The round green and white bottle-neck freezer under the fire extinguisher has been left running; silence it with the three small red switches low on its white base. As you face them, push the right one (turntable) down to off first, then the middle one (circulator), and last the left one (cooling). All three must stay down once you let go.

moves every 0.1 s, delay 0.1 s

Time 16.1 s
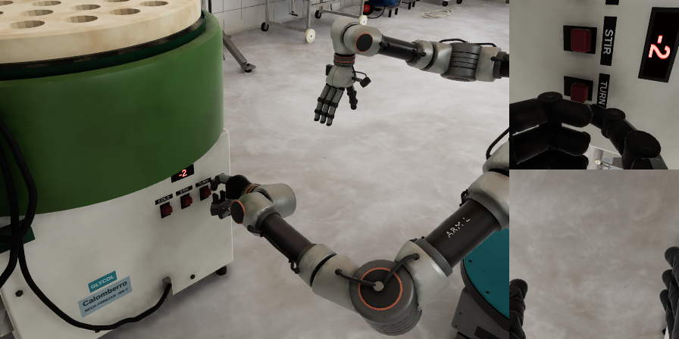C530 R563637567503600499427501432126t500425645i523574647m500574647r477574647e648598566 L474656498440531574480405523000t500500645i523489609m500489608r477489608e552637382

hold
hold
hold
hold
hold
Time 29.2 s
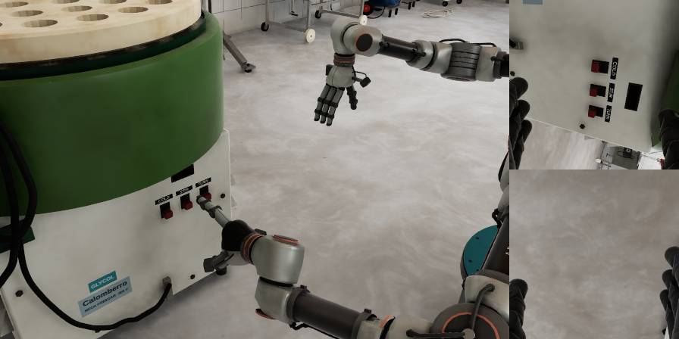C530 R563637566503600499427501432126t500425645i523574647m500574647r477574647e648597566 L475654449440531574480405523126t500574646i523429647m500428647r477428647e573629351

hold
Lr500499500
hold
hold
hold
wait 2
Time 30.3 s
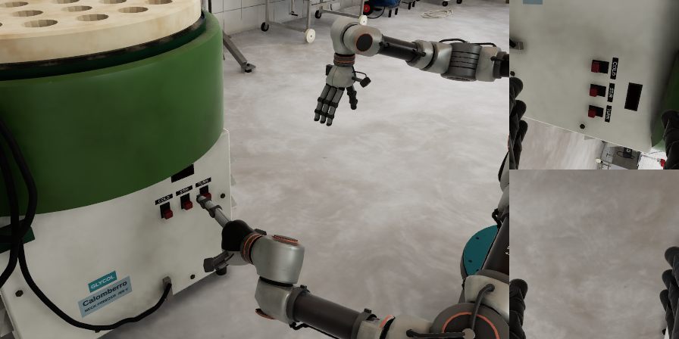C530 R563637567503600499427501432126t500425645i523574647m500574647r477574647e648597566 L475654449440531574480405523126t500576645i523426647m500426646r477426646e573629351

done
